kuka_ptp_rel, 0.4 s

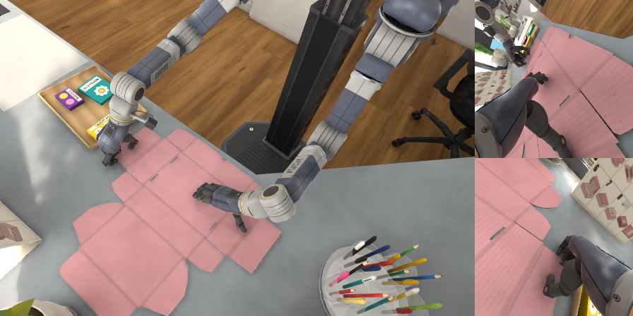R joints 30 47 -52 61 29 -64 12, 632 -224 750, -11 -1 -99, 99 5 -11, 29, tips 16 17 107, 16 77 107, 6 44 74, -10 40 66, -21 39 60. L joints 7 32 -4 67 41 -86 -98, 559 125 748, 29 -2 -96, 2 100 -2, 96, tips 15 37 105, 22 -129 107, 5 -130 108, -13 -131 105, -30 -124 84. Torso joints 529. Base. Camera 807 282 1554, -45 -26 -86, -65 75 11

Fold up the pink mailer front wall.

R: PTP_REL {A1 3.90, A2 -3.85, A3 -0.94, A4 6.96, A5 -2.13, A6 -2.68, A7 0.20}
R: GRIP(28.5)
L: PTP_REL {A1 0.29, A2 -3.97, A3 -0.11, A4 5.20, A5 -0.24, A6 -0.99, A7 0.75}
